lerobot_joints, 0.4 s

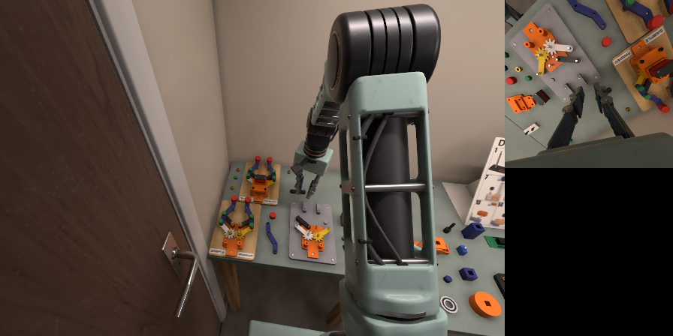R joints -13 40 -11 103 11 38 17, 524 44 892, 0 0 -100, 35 94 0, 25. Torso joints 400. Base. Camera -1 146 1537, 68 10 -73, 14 -99 0
{"j1.pos": -13.2, "j2.pos": 40.4, "j3.pos": -10.5, "j4.pos": 102.6, "j5.pos": 11.1, "j6.pos": 38.2, "j7.pos": 16.8, "grip.pos": 18, "t1.pos": 399.9, "forward.pos": 0.0, "left.pos": 0.0, "turn_left.pos": 0.0}

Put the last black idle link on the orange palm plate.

{"j1.pos": -15.3, "j2.pos": 42.6, "j3.pos": -14.2, "j4.pos": 99.6, "j5.pos": 15.3, "j6.pos": 39.7, "j7.pos": 29.3, "grip.pos": 16, "t1.pos": 399.9, "forward.pos": 0.0, "left.pos": -0.1, "turn_left.pos": 0.0}
